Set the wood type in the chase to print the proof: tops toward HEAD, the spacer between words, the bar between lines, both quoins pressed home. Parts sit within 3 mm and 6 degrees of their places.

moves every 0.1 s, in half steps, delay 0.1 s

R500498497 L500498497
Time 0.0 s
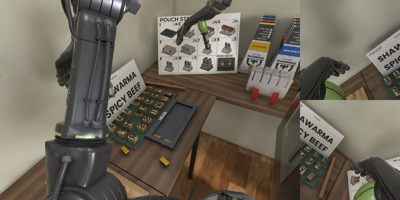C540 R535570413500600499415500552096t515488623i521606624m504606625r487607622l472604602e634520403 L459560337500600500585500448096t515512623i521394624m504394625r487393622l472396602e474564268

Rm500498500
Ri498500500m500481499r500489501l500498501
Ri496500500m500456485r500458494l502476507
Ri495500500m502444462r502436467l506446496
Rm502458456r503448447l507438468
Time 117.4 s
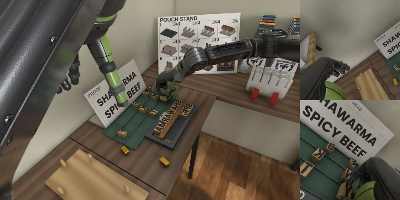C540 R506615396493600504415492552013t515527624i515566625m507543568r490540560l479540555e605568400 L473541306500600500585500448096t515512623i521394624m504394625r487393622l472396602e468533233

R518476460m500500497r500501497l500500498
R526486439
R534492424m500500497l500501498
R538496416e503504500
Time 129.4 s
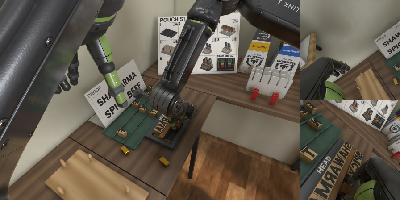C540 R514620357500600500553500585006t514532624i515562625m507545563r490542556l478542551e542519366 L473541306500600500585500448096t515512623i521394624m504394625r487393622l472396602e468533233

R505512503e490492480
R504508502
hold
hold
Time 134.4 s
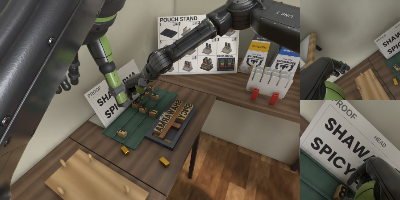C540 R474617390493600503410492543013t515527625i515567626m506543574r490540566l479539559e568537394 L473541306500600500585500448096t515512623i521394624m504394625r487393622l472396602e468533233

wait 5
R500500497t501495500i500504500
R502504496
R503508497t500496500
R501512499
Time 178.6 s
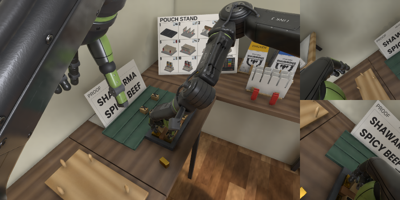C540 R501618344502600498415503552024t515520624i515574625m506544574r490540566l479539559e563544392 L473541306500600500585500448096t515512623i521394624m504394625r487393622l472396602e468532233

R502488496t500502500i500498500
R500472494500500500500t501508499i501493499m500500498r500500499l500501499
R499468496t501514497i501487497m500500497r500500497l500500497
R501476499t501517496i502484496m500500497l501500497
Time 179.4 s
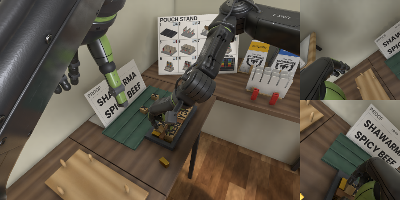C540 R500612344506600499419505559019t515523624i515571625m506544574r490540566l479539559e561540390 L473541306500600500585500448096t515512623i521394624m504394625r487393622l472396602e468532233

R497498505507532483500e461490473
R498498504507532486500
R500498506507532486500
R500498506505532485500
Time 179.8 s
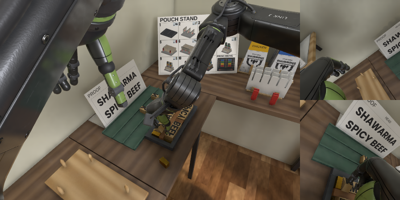C540 R500612345516599501435510575021t515522624i515571625m506543574r490540566l479539559e554539386 L473541306500600500585500448096t515512623i521394624m504394625r487393622l472396602e467532233

R497498505505532485500
R497498505505532485500
R497498505507532483500e469500468
R497498505507532483500e468490467
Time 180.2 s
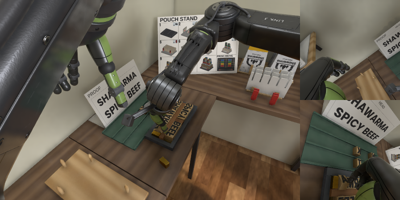C540 R499612347527596499456513589021t515522624i515571625m506544574r490540566l479539559e548540380 L473541306500600500585500448096t515512623i521394624m504394625r487393622l472396602e467532233

R498498507507532486500e471486467
R497496508507532486500
R501502507505532485500
R500498506505532485500e475502469
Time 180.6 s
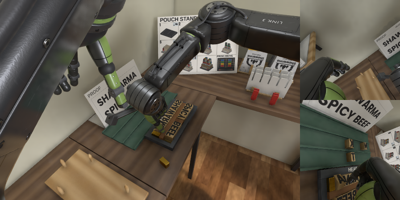C540 R499612349539592495484512598021t515522624i515571625m506544574r490540566l479539559e541539372 L472541306500600500585500448096t515512623i521394624m504394625r487393622l472396602e468533233

R498500507505532485500e474496464
R497498508507532486500
R499500508507532486500e481504469
R499498508505532485500e478498463
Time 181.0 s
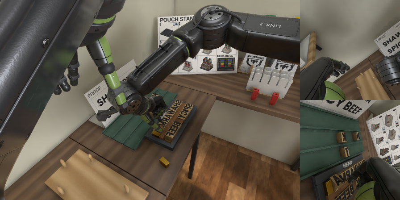C540 R498612350546588489507509599021t515522624i515571625m506544574r490540566l479539559e537540367 L472541306500600500585500448096t515512623i521394624m504394625r487393622l472396602e468533233

R499498508505532485500
R499500508505532485500
R501502510505532485500e482516462
R501504507507532486500e476504449
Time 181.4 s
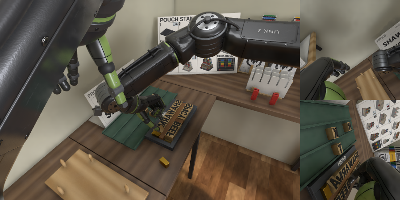C540 R498612351553583480532503595021t515522624i515571625m506544574r490540566l479539559e533542360 L472541306500600500585500448096t515512623i521394624m504394625r487393622l472396602e468532233

R500506506506526489500e479506449
R501510504503520492500e481514458
R503510503502512496500e490512474
hold
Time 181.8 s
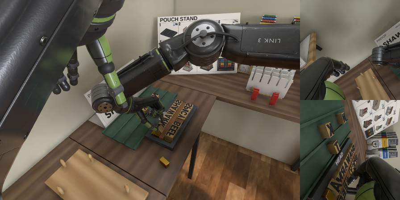C540 R498615352555579473549496587021t515522624i515571625m506544574r490540566l479539559e528544349 L472541306500600500585500448096t515512623i521394624m504394625r487393622l472396602e468533233

R504496502500500500500
hold
R503500500
R504508502
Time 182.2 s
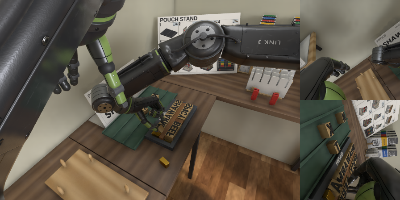C540 R498614353555579473549496587021t515522624i515571625m506544574r490540566l479539559e528544349 L473541306500600500585500448096t515512623i521394624m504394625r487393622l472396602e468532233

R507516502
R506516500e499522501
R503514500e501524501
hold
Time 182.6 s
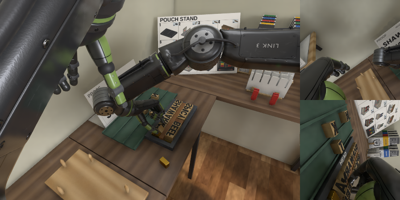C540 R498618352555579473549496587021t515522624i515571625m506544574r490540566l479539559e528546349 L472541306500600500585500448096t515512623i521394624m504394625r487393622l472396602e468533233

hold
hold
R503500500
hold
R504502502
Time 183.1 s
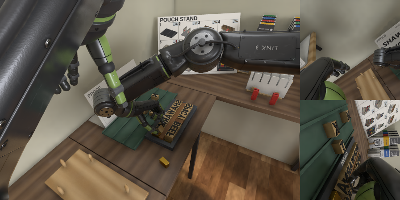C540 R498618353555579473549496587021t515522624i515571625m506544574r490540566l479539559e528548350 L472541306500600500585500448096t515512623i521394624m504394625r487393622l472396602e468533233

R504502502
R504502502
hold
Ri500501501
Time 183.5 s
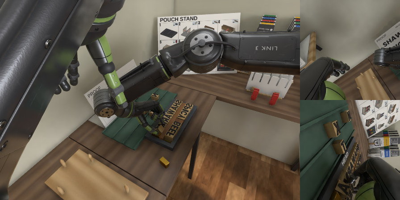C540 R498619353555579473549496587021t515521624i515571625m506544574r490540566l479539559e528548350 L473541306500600500585500448096t515512623i521394624m504394625r487393622l472396602e468533233

hold
Rt500507500i500496501
Rt501504500
Rt501507499i501493499m500500499r500500499l500500499
Rt501513497i502486496m500500497r500500497l501500498
Rt501518495i503480494l501500497
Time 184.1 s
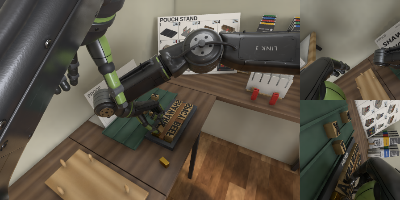C540 R498619353555579473549496587015t515526624i514569626m506543574r490540566l479539559e528548349 L472541306500600500585500448096t515512623i521394624m504394625r487393622l472396602e468533233

Rm500500497r500500497
Ri502487496m500500497r500500497l501500497
Rm500500497r500500497
Rm500500497r500500497l500500498
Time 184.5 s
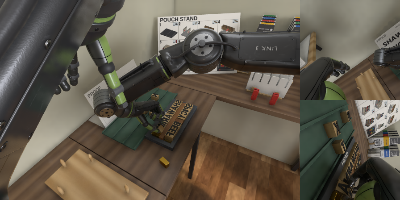C540 R498619353555579473549496587008t515530624i515563624m506544570r490540561l479539555e528548349 L472541306500600500585500448096t515512623i521394624m504394625r487393622l472396602e468533233

R504498502501500504500m500500497r500500497l500500498
R504494502504502510500e507484520
R504490502509502519500m500500497r500501498l500501498e515476538
R507490499515500526500t501509498i501492498m500500497e521466545
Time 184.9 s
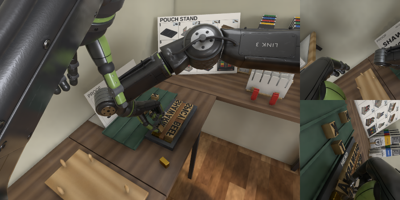C540 R498618353551582474550496586008t515530624i515563624m507544566r491540558l479539553e529546352 L472541306500600500585500448096t515512623i521394624m504394625r487393622l472396602e468533233

R509490498519500531500t501505499i501496499r499501498e521464542
R510490496519500531500m500501498r499501499l500501499e521466535
R510492494519500531500e517466525
R510494494519500531500r500502500l500501500e516464518
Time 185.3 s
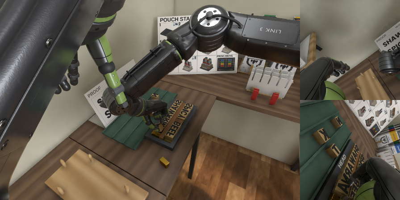C540 R499617353530594487551496586009t515529624i516563624m507544563r490541557l478541552e534539361 L473541306500600500585500448096t515512623i521394624m504394625r487393622l472396602e468533233

R512496495517500531500t500506499
R512498495517500531500m500500501
R512500495518500529500
R512500495517502525500
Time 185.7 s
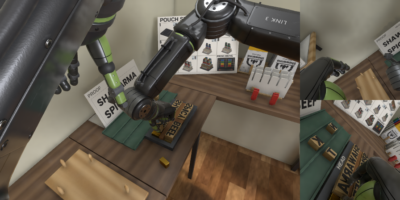C540 R500617352504600502552496586009t515529624i516564624m507545564r490543557l478541552e537530365 L473541306500600500585500448096t515512623i521394624m504394625r487393622l472396602e468533233

R509498498509502516500e504502507
R504498499502500506500e502506506
hold
hold
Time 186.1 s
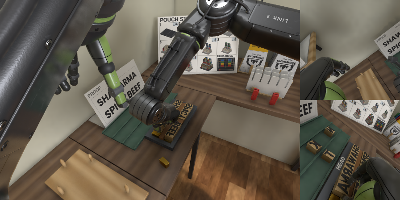C540 R501617352497600506552496585009t515529624i516564624m507545564r490543557l478541552e538530365 L472541306500600500585500448096t515512623i521394624m504394625r487393622l472396602e468533233

hold
hold
R503498503
hold
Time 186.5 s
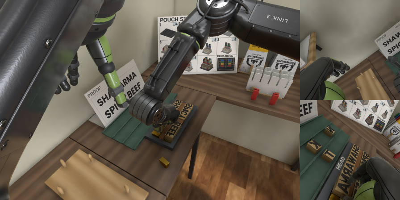C540 R501617352497600506552496585009t515529624i516564624m507545564r490543557l478541552e538530366 L473541306500600500585500448096t515512623i521394624m504394625r487393622l472396602e468533233

hold
Rt501507498i500495499
hold
hold
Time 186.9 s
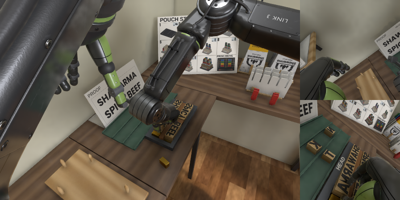C540 R501617352497600506552496585009t515530624i515564625m507545564r490543557l478541552e538530366 L472541306500600500585500448096t515512623i521394624m504394625r487393622l472396602e468533233

R505504493504502499500e480462451
R505506493508506501500e468430403
R503500497508506503500i501493498e479436409
R504498499505502506500i501494499m500500499r500500499e491462441
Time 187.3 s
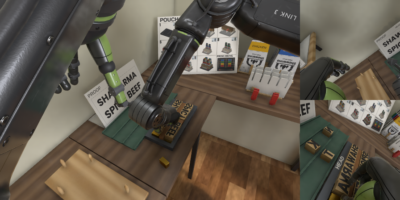C540 R501618351497599511555493583009t516530624i515564625m507545564r490543557l478541552e534519351 L473541306500600500585500448096t515512623i521394624m504394625r487393622l472396602e468533233

R506498500e496484471
hold
hold
Rm500500501
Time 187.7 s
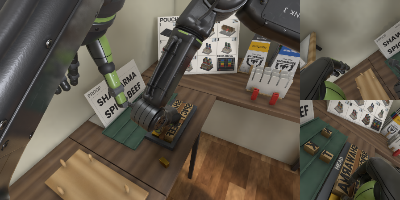C540 R501618351495599512555493583009t515530624i515564625m507544563r490543556l478541552e534517347 L473541306500600500585500448096t515512623i521394624m504394625r487393622l472396602e468533234

Rt501505499i501496499
Rt500502500i500498500m500500501
Rt500499500i500501500m500500499
Rt500497500i500503500m500500499
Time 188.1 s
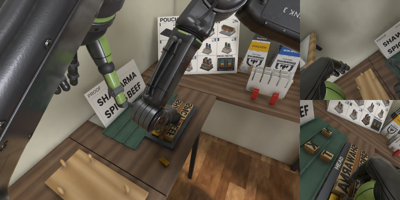C540 R501618351495599512555493583010t515529624i515564625m507544564r490543556l478541552e534517348 L472541306500600500585500448096t515512623i521394624m504394625r487393622l472396602e468533233

Rt500496500i500504500
hold
hold
hold
hold
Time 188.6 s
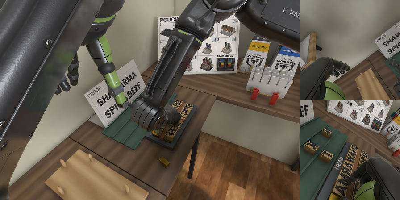C540 R501618351495599512555493583016t515525624i515568625m507544563r490543556l478541552e534517348 L472541306500600500585500448096t515512623i521394624m504394625r487393622l472396602e468533233

hold
R503494500
R503488500
R503482497501494499500i500501500m500499504r500499502l500499502e505496509
R503482492501488499500t500499500m500499506r500498506l500499503e505496512
R504484483501480499500m500501507e505498512
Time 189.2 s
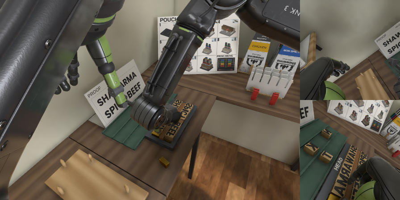C540 R501616351495599512553492584016t515525624i515568625m507544563r490542557l478541552e534516348 L472541306500600500585500448096t515512623i521394624m504394625r487393622l472396602e468533233

R504488478500470497500i500501500m500500506r500499503l501498503e505500512
R503492473500466497500m500500505r500500502l501498503e503504513
R502494472500464497500r500500502l501499503e502508514
R503496473500466497500e502512517
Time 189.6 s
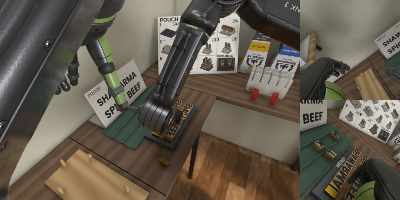C540 R501614346495599511535491593017t515524624i515570625m507544572r490540562l479539556e535516351 L472541306500600500585500448096t515512623i521394624m504394625r487393622l472396602e468533233

R503498473500466497500m499500502r500500502l500500502e501512513
R502496472501466499500r500500502e501512513
R503496470500464497500e500516516
R503498473500464497500l500501501e500518516
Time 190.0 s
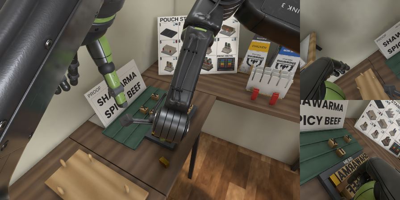C540 R501613340494599511509490599017t515524624i515570625m506543574r490540565l479538559e535518354 L472541306500600500585500448096t515512623i521394624m504394625r487393622l472396602e468533233

R503498473500466497500e500518516
R503500470500466497500e499524517
R502500472500466500500e499522514
R502500472499466499500e500522516
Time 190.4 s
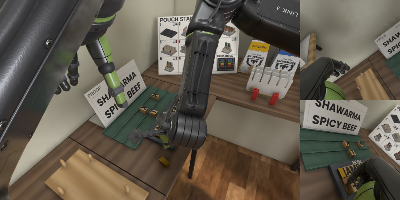C540 R501613333494599509482490598017t515524624i516570625m506543574r490541566l478539560e535522357 L473541306500600500585500448096t515512623i521394624m504394625r487393622l472396602e468533233

R503500473500466497500e500524516
R503500473500464497500e502528517
R503502473501464499500e501528513
R503504476501466499500e502526514
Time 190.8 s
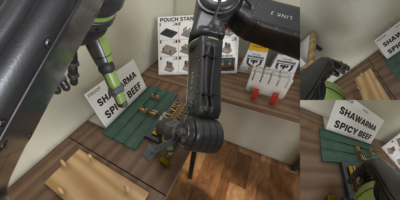C540 R501613327494600508457491590017t515524624i516570625m506543574r490541566l478539560e536527360 L473541306500600500585500448096t515512623i521394624m504394625r487393622l472396602e468533233

R501506477500466497500e503526516
R501512486499472499500e505522514
R502518490499478499500e503522513
R502512496500488500500e503520513
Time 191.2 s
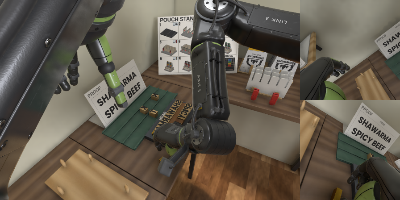C540 R501615322494600507436491577017t515524624i516570625m506543574r490541566l478539560e536532363 L473541306500600500585500448096t515512623i521394624m504394625r487393622l472396602e468533233

R503502500500496500500
hold
hold
R500508500t500497500i500502500
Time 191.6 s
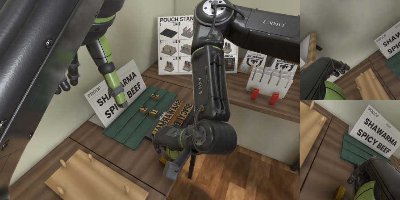C540 R501617321494600506432491573017t515524624i516570625m506543574r490541566l478539560e536535365 L473541306500600500585500448096t515512623i521394624m504394625r487393622l472396602e468533233

R499518501e500530506
R500522503t500498500e502538511
R503520503e502534509
R503516500i499500500
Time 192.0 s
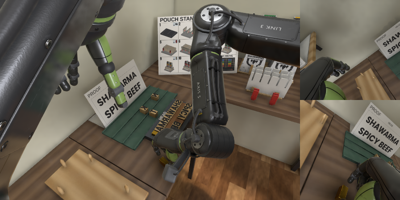C540 R501621322494600506432491573021t515522624i516572625m506543575r490541566l478539560e536541366 L472541306500600500585500448096t515512623i521394624m504394625r487393622l472396602e468533233

R503512500
hold
hold
hold
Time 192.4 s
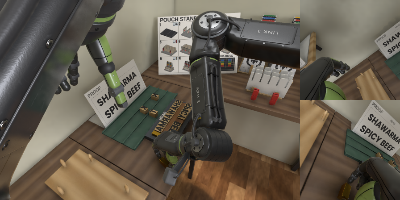C540 R501623322494600506432491573021t515522624i515572625m506543575r490541566l478539560e536543366 L473541306500600500585500448096t515512623i521394624m504394625r487393622l472396602e468533233

Rt500504500i500495500
hold
Rt500504500i500494500
Rt500504500i500495500
Rt500502500i500496499
Rt500509498i501490497m500500498r500500498l500500498
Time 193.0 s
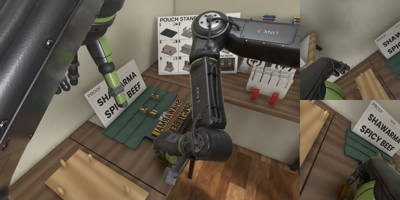C540 R501623322494600506432491573015t515525624i515568626m506543574r490541566l478539560e536543366 L473541306500600500585500448096t515512623i521394624m504394625r487393622l472396602e468533233

Rt501515496i502484495m501500497r500500497l501500497
Rt501517495i502484495
R503486500t502518495i503483495m500500497r500500497l501501497
R506464500m500500497r500500497
